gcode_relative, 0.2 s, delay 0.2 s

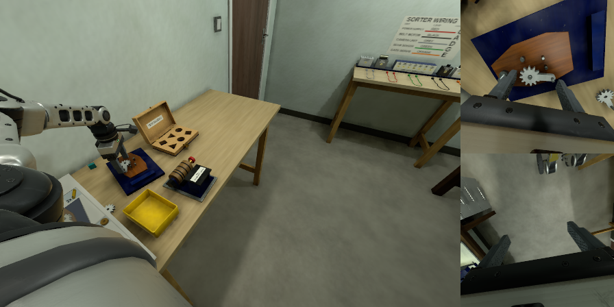R 302 -295 466, 0 0 -100, 0 100 0, 110. L 281 681 44, 0 -1 -100, -67 -74 0, 76. Base. Head 34 42. Camera 110 48 538, 62 42 -66, 57 -82 0

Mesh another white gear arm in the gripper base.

T2 G91 G1 X-13.2 Y-10.4 Z23.1 A0.1 B-0.1 C-21.3 S84.0
